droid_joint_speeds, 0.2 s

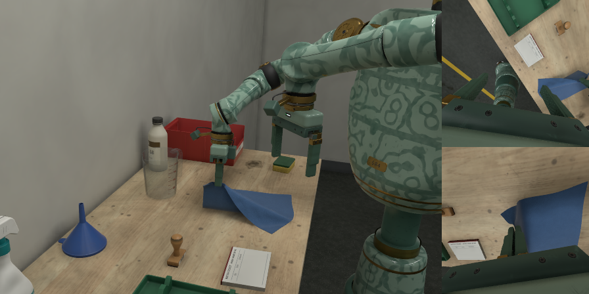R joints 30 60 -49 100 87 -85 94, 398 -351 1008, 10 10 -99, -60 -79 -14, 2. L joints 107 8 -111 93 -98 85 -126, 412 -4 1211, 0 0 -100, 0 -100 0, 110. Torso joints 545. Camera 989 680 1570, -47 -81 -35, -87 49 3

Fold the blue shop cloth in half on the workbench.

[-0.56, 0.71, 0.30, 0.18, 0.27, 0.94, -0.78, 1.00, 0.00, 0.00, 0.00, -0.01, 0.00, 0.00, 0.00, 0.00, 0.000]
